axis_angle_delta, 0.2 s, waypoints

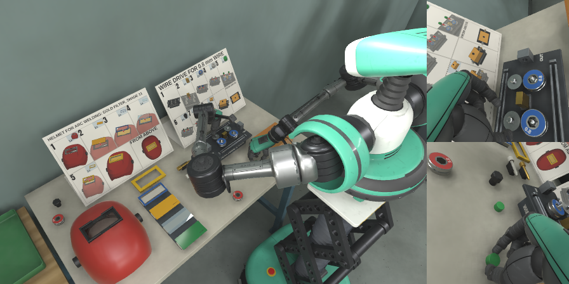R 336 86 17, 0 1 -100, 55 84 1, 7, tips 15 31 125, 15 63 126, 6 44 74, -10 40 66, -22 39 59. L 513 170 111, 1 1 -100, -59 81 0, 23, tips 14 -21 124, 15 -72 126, 6 -44 64, -10 -42 56, -22 -41 52. Base. Camera -219 730 1032, 55 -41 -73, -60 -80 0

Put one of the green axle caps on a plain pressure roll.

right position: 0.0 -0.1 -0.1; rotation: -0.56 -0.04 -0.83 0.1; gripper: 0.0; thumb: 0.1 0.5 -0.2; index: 0.2 -1.0 -0.3; middle: 0.0 0.0 -0.2; ring: 0.0 0.0 -0.1; little: 0.1 0.0 -0.1
left position: 0.0 0.0 1.0; rotation: 0.00 0.97 -0.24 0.2; gripper: 3.5; thumb: 0.1 0.8 0.0; index: 0.0 -0.9 0.0; middle: 0.0 0.1 0.7; ring: 0.0 0.1 0.5; little: 0.1 0.1 0.4
base: 0.0 0.0 0.0
